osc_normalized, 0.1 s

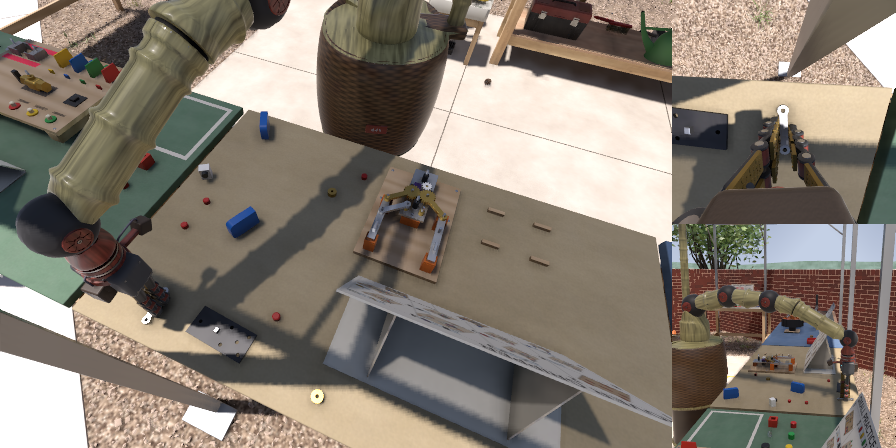R 743 -440 861, 0 0 -100, -23 -97 0, 11. Base. Camera 950 -89 1501, -55 -1 -83, -7 100 4

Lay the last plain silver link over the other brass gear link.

[-0.003, -0.002, 0.043, 0.000, 0.000, 0.000, 1.00, 0.000, 0.000, 0.000]
